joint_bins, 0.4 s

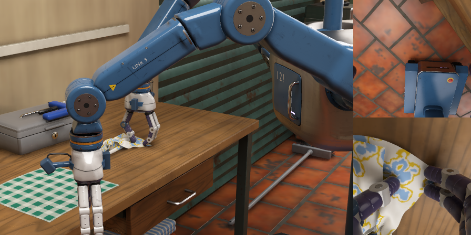R joints 146 39 113 -54 -39 -125, 466 -367 17, 0 0 -100, -84 55 0, 26, tips 0 -22 145, 12 21 146, -12 21 147. L joints 125 0 66 0 -57 90, 659 225 70, 0 0 -100, 0 -100 0, 126, tips 0 75 145, 12 -74 147, -12 -74 147. Torso joints 616. Camera 717 1200 567, -21 -93 -29, -98 22 1

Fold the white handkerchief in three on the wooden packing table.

127 128 126 129 128 126 25 128 131 128 128 125 128 128 124 128 128 128 128 128 128 128 255 128 128 128 128 128 128 128 128 128 128
